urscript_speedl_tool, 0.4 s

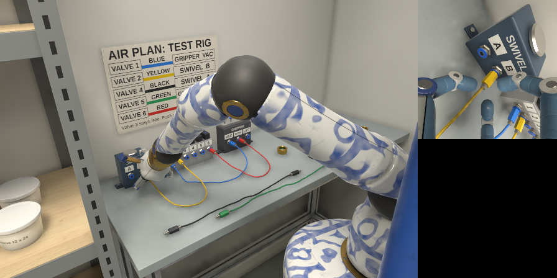R -219 476 803, -41 65 64, 55 -39 74, 31, tips 0 -23 133, 20 12 133, -20 11 132. Base. Camera 532, -2 41 91, 100 5 0

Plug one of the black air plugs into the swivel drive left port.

speedl(in_tool([-0.029, -0.015, -0.120, 0.46, -0.29, -0.26]), a=5)
rq_move(201)
set_thumb([0.000, 0.000, 0.000])
set_index([0.000, 0.000, 0.000])
set_middle([0.000, 0.000, 0.000])
set_base([0.000, 0.000, 0.000])
